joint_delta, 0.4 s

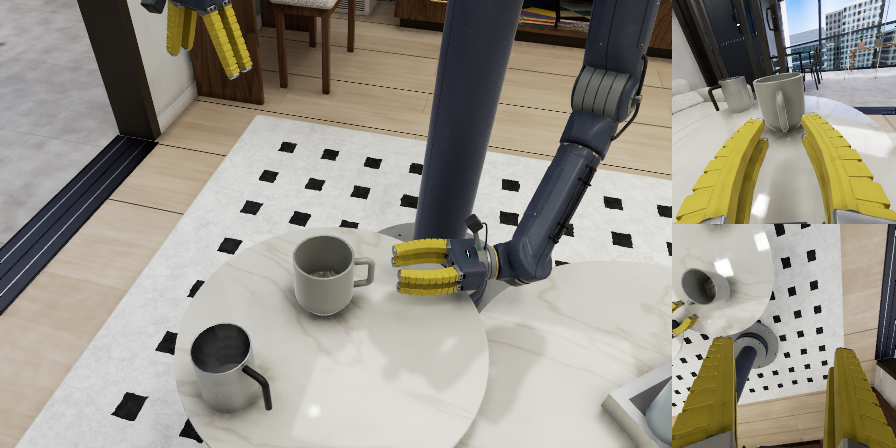R joints 71 35 -84 104 109 -108 91, 558 -161 904, 0 0 -100, 20 -98 0, 110. L joints -8 7 5 59 147 -68 60, 438 199 590, 78 -62 -2, -62 -78 -5, 45. Camera 974 606 1325, -50 -53 -68, -74 68 1

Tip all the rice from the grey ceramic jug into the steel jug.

R500500500500500500500501 L510464553477481476517499
